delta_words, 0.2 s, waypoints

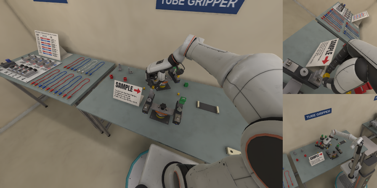R 77 430 444, -1 100 0, -93 -1 38, 4, tips 21 48 176, 23 80 178, 9 65 89, -15 60 80, -31 60 72. Base. Camera 643, 0 76 65, 100 0 0

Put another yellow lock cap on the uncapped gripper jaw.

R down 23 tipaway 0 close 4t502515495i503485495m500500500r500500500l501500500 B500500500
